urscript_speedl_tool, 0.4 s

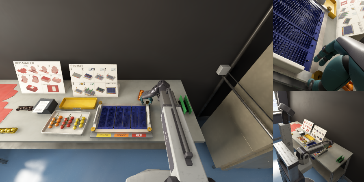R 76 761 600, 0 100 0, -98 0 18, 38, tips 14 18 122, 24 71 123, 6 71 122, -9 32 79, -17 28 71. Base. Head 1 46. Camera 832, 0 72 70, 100 0 0

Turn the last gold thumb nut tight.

speedl(in_tool([-0.034, 0.067, -0.001, 0.00, 0.00, 0.00]), a=5)
rq_move(165)
set_thumb([0.000, 0.000, 0.000])
set_index([0.000, 0.000, 0.000])
set_middle([0.000, 0.000, 0.000])
set_ring([0.000, 0.000, 0.000])
set_little([0.000, 0.000, 0.000])
set_base([0.000, 0.000, 0.000])
set_head([0.00, 0.00])
